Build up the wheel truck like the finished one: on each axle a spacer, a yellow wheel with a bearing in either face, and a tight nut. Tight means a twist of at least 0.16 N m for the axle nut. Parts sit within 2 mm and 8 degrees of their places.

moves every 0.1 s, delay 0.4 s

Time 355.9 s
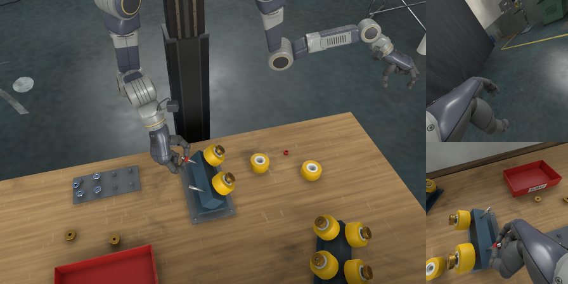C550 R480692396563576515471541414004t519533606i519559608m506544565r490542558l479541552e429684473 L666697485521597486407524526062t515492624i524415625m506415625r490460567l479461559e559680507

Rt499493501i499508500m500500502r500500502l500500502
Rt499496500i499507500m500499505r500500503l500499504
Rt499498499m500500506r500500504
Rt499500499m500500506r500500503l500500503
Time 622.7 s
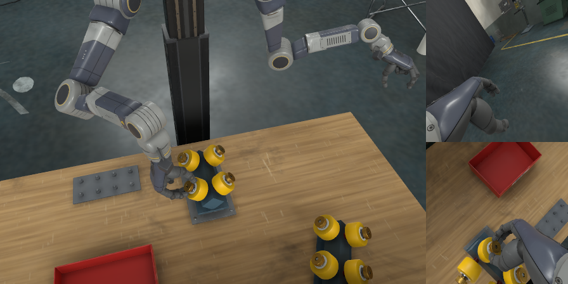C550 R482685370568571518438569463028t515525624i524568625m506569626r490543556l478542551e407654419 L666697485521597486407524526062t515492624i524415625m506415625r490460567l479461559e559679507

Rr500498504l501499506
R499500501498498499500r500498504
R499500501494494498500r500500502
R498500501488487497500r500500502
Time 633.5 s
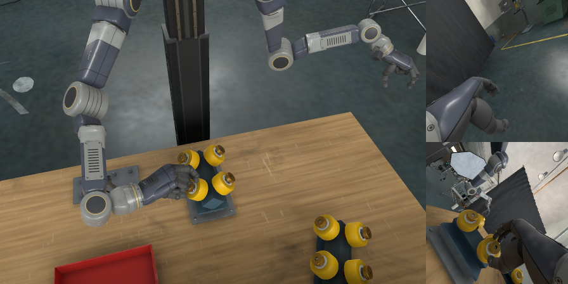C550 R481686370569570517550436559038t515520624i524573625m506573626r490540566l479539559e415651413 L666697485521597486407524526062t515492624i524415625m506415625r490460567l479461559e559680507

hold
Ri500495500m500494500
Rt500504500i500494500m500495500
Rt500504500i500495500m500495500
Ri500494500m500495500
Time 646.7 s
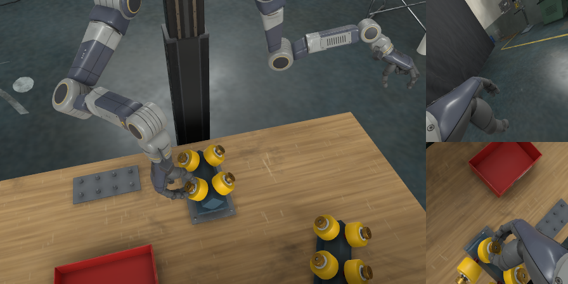C550 R482686370568571518438569463026t515526625i524566626m505567625r490543556l478542551e406653419 L666697485521597486407524526062t515492624i524415625m506415625r490460567l479461559e559680508

Rr500499504
Rl500500503
R499499501497497499500r500500502l500500502
R499499502492492498500r500500502l500500502
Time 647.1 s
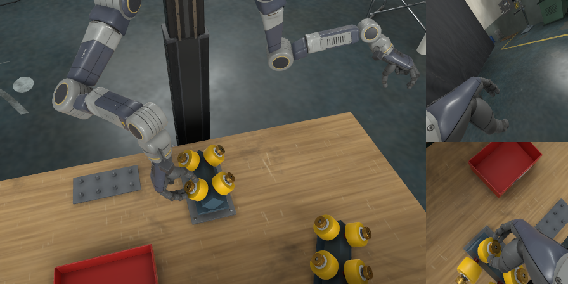C550 R482686370568571518438569463037t515521625i524573626m506573625r490542559l478541553e406653419 L666697485521597486407524526062t515492624i524415625m506415625r490460567l479461559e559680508

R499500502486485496500
R499500501479479494500r500500502e482510522
R498499501473473493500
R498499501469468492500l500499501
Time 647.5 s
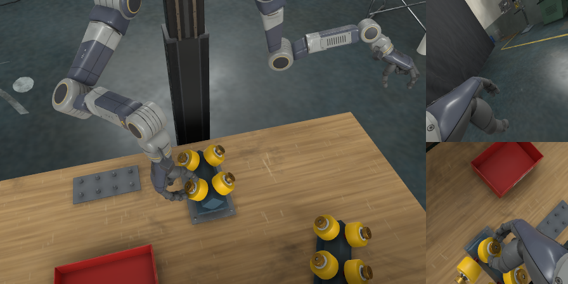C550 R482686370568571518441567455038t515520624i524573626m506573625r490541564l479540558e404654420 L666697485521597486407524526062t515492624i524415625m506415625r490460567l479461559e559680508

R499500501467466491500e481516540
R499500501467465491500e480507535
R499500501470469492500e482500524
R498500501475475493500
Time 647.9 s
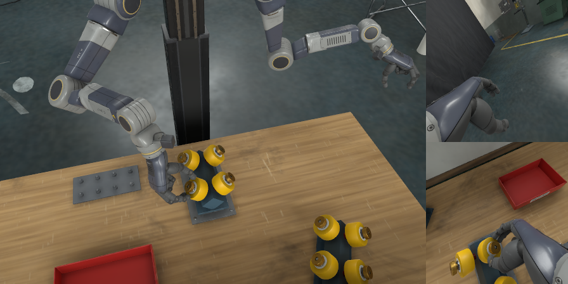C550 R482686370568571518474546415038t515520624i524573626m506573625r490541565l479539559e396660433 L666697485521597486407524526062t515492624i524415625m506415625r490460567l479461559e559680508

R498500501478477493500
R499500500478477494500
R499500500477477494500
R499500501480481495500
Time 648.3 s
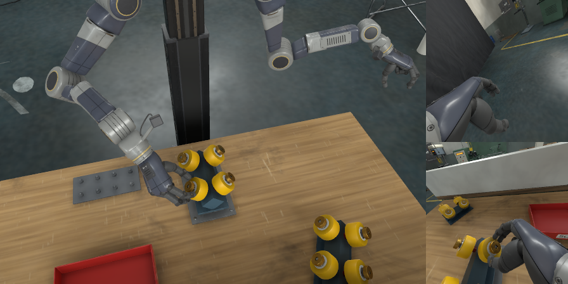C550 R482686371568571518522504402038t515520624i524573626m506573625r490541565l479539560e389662445 L666697485521597486407524526062t515492624i524415625m506415625r490460567l479461559e559680507

R500500501486486496500
R500499501492492498500
R499499501497497499500
hold
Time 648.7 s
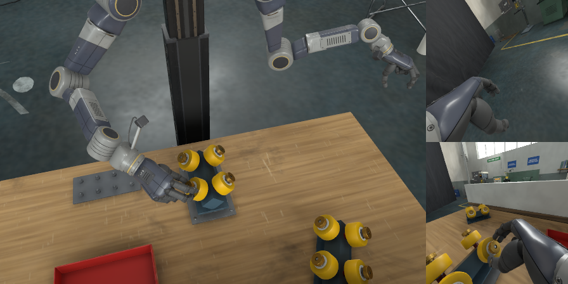C550 R481687370568571517551471419038t515520624i524573626m506573625r490541565l479539560e392665447 L666697485521597486407524526062t515492624i524415625m506415625r490460567l479461559e559680507

Rt500501500i500497499
Rt500505500i500493499m500495500
Ri500494500
Rt500505500i500496500m500495500
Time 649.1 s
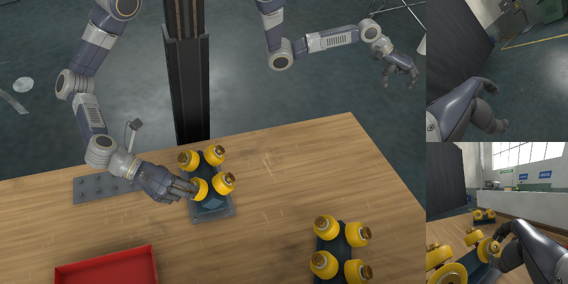C550 R481686370568571517556464425038t515520624i524573626m506573625r490541565l479539560e393667447 L666697485521597486407524526062t515492624i524415625m506415625r490460567l479461559e559680507

Rt500505500i500496500m500495500
Rt500504500i500495500m500495500
Rt500505500i499500500m500495500
Rt501508498i499496499m500497499
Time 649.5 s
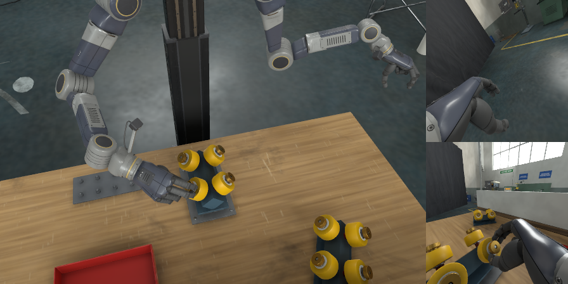C550 R481686370568571517556465425028t515525624i524567625m506568625r490541565l479539560e394667447 L666697485521597486407524526062t515492624i524415625m506415625r490460567l479461559e559680507

Rt502521493i498490497m499491496r500500498l501501498
Rt504533486i498483494m499485493r500500497
Rt504534485i498481493m499483492l501500497
R499500500502502500500t504535485i497480493m500483492r500500497l500500497
R500500500505505501500r500500497
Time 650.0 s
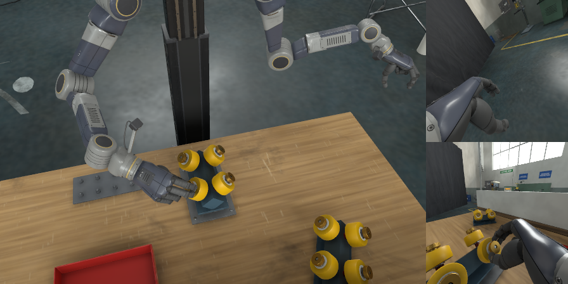C550 R481686370568571517556465425022t515529624i524566626m506566625r490541565l479539560e393667447 L666697485521597486407524526062t515492624i524415625m506415625r490460567l479461559e559680507

R499500500509510503500l500500498
R499500501515515505500i497482494r500500497l501501498
R499500501518518505500e484484494
R499500501518519504500r500501497l500501498
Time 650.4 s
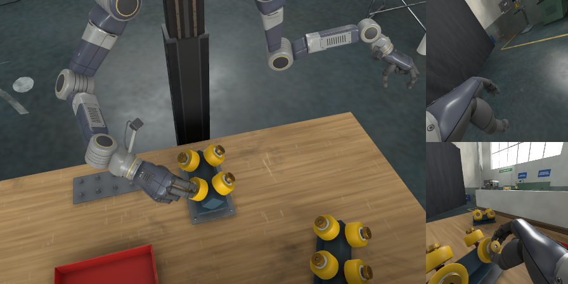C550 R482687370569571517553468422020t515529624i524565625m507565625r490541561l479539556e393666447 L666697485521597486407524526062t515492624i524415625m506415625r490460567l479461559e559680507

R499499501518519504500
R499499501518519505500l500500498
R499499501519519505500r499501498l500501498
R498499500519519505500
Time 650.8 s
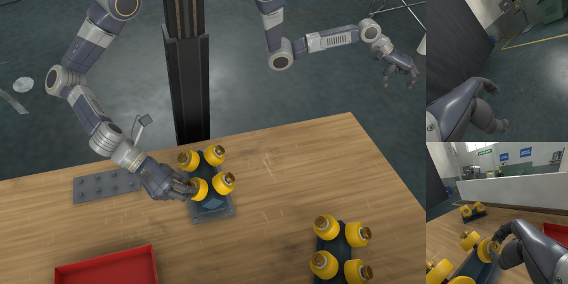C550 R482686371568571518536489407020t515530624i524565625m507565625r490541559l479540554e388662446 L666697485521597486407524526062t515492624i524415625m506415625r490460567l479461559e559680507

R498499501518519505500
R499499501518520505500
R499499501518519504500e509492479
R499500501518519504500
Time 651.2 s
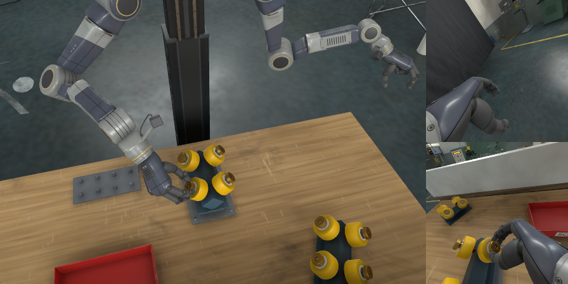C550 R482686371568571518504521402020t515529624i524565625m507565625r490542556l479541551e388659440 L666697485521597486407524526062t515492624i524415625m506415625r490460567l479461559e559680507

R499500502516516504500
R499500502511511503500
R499500502506506502500
Rt509535484m498482492r500501500
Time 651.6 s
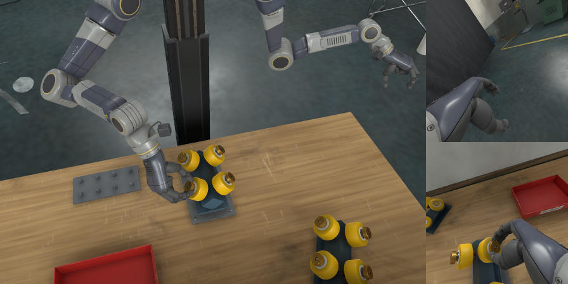C550 R482686371568571517477543413020t514530624i524564625m507565625r490542556l478541551e391657434 L666697485521597486407524526062t515492624i524415625m506415625r490460567l479461559e559680507

R498501502501500500500
hold
hold
R498501502501500500500t510534484m498481492
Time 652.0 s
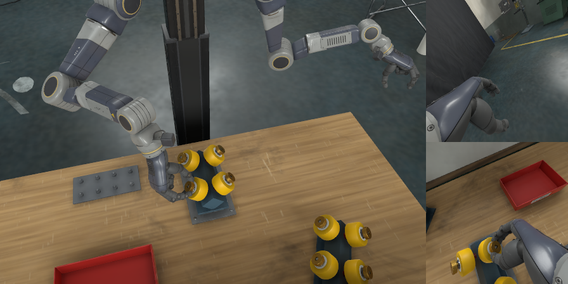C550 R482686371568571517463553424020t511530624i524564625m508566625r490542556l478541551e395655428 L666697485521597486407524526062t515492624i524415625m506415625r490460567l479461559e559680507

R498500502503502500500
R498500502505504501500
R498500502506506501500
R498500502507507502500
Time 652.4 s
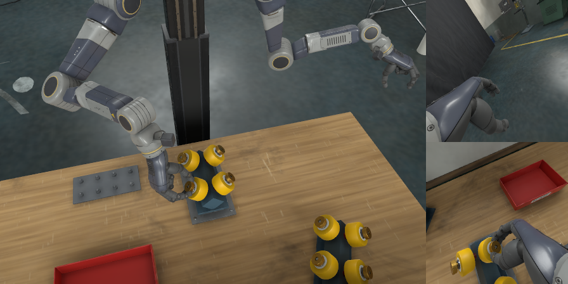C550 R482686371568571517463554424020t512530624i524564625m507566625r490543556l478542551e395655428 L666697485521597486407524526062t515492624i524415625m506415625r490460567l479461559e559680507

R498500502507506502500t511534485i497482493
R499500502506505501500
hold
hold
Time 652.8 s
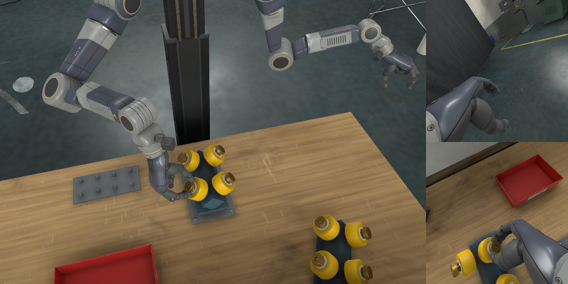C550 R482686371568571517457558431020t512530624i524564625m507566625r490543556l478542551e396654426 L666697485521597486407524526062t515492624i524415625m506415625r490460567l479461559e559680508

hold
Rt512535484
hold
hold
R498500502503503500500
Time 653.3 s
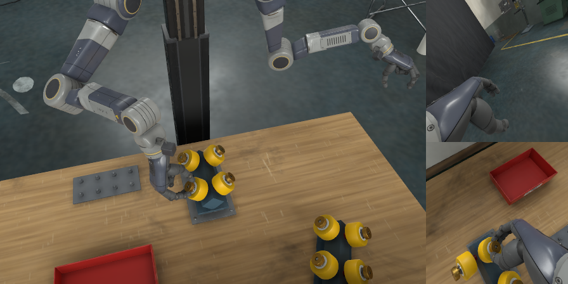C550 R482686371568571517452561437019t512530624i525564625m507566625r490543556l478542551e398653424 L666697485521597486407524526062t515492624i524415625m506415625r490460567l479461559e559680508

R498500502506506501500t513535484m498481491e503494493
R498500502508508502500
R498500502509509502500
R498500502510509502500
R498500502510509502500t514535484m498482492
R499500502508508502500
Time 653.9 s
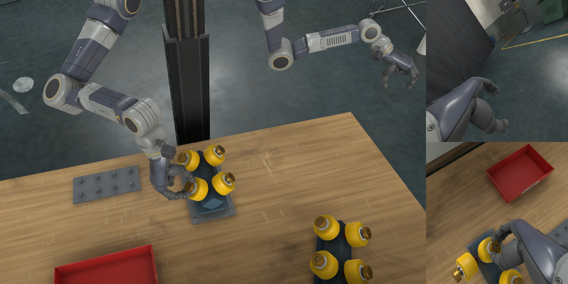C550 R482686371568572517446564445019t512530624i525564625m507565625r490543556l478542551e399651421 L666697485521597486407524526062t515492624i524415625m506415625r490460567l479461559e559679507

R499500501507506501500t514535484i496481493m499484493
R499500501504504500500
R499500501502502500500i495480492m501487494
hold
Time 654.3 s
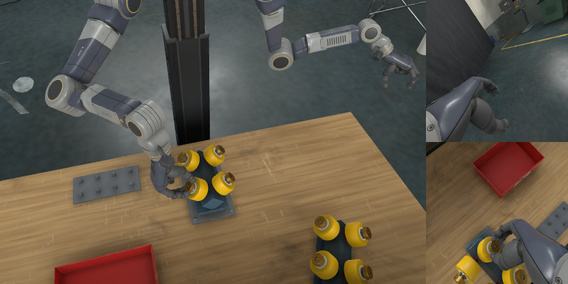C550 R482686371568571517438568461018t512530624i525564625m504563624r490543556l478542551e403650418 L666697485521597486407524526062t515492624i524415625m506415625r490460567l479461559e559680507

hold
Rt515535483m501487494
hold
hold
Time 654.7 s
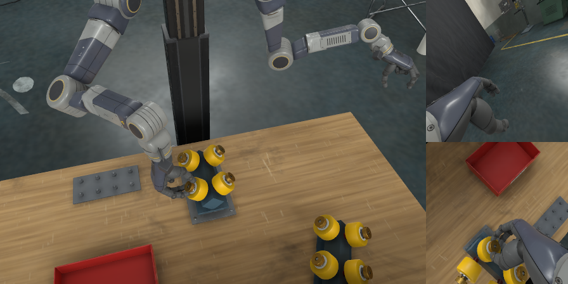C550 R482686371568571518437569465018t512530624i526564625m504562624r490543556l478542551e404650418 L666697485521597486407524526062t515492624i524415625m506415625r490460567l479461559e559680507

hold
hold
R499501500t516535483i494479491
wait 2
R499500498m501490495
R499500498
Rt511527489i498482494m501493497
